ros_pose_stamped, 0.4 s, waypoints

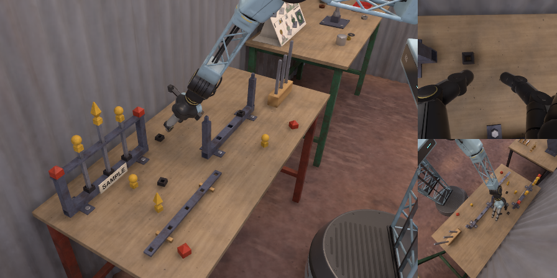R 933 -34 85, 47 -25 -85, -41 -91 4, 46, tips 0 -36 176, 30 124 157, 0 33 178, -30 125 157. Base. Camera 519 1135 964, 18 -77 -61, -97 -23 0
pose: {position: {x: 0.9328, y: -0.0343, z: 0.0849}, orientation: {x: 0.940, y: -0.198, z: 0.267, w: 0.079}}
gripper: {position: 0.0459}
thumb: {thumb_x: 0.0000, thumb_y: -0.0362, thumb_z: 0.1756}
index: {index_x: 0.0303, index_y: 0.1244, index_z: 0.1571}
middle: {middle_x: 0.0000, middle_y: 0.0330, middle_z: 0.1782}
ring: {ring_x: -0.0303, ring_y: 0.1245, ring_z: 0.1570}
base: {forward: 0.0000, left: 0.0000, turn_left: 0.000}

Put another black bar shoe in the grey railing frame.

pose: {position: {x: 0.9698, y: -0.0084, z: 0.0696}, orientation: {x: 0.947, y: -0.158, z: 0.272, w: 0.061}}
thumb: {thumb_x: 0.0000, thumb_y: -0.0359, thumb_z: 0.1755}
index: {index_x: 0.0303, index_y: 0.1237, index_z: 0.1573}
middle: {middle_x: 0.0000, middle_y: 0.0329, middle_z: 0.1783}
ring: {ring_x: -0.0303, ring_y: 0.1238, ring_z: 0.1573}
base: {forward: 0.0001, left: 0.0000, turn_left: 0.000}
